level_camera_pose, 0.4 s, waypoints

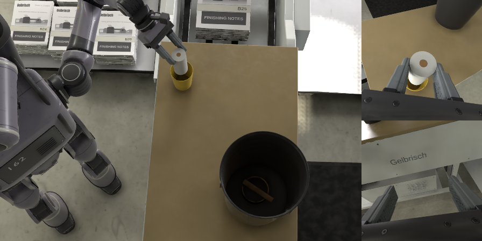R -673 1666 133, 87 47 -11, -12 0 -99, 94. L -80 1546 741, 60 65 -47, -62 1 -78, 43. Camera 2827, -4 94 32, 100 4 0
R332916283587547489488500401094 L480886435560565453438501422043

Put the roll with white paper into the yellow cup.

L480895435560565453438501422033
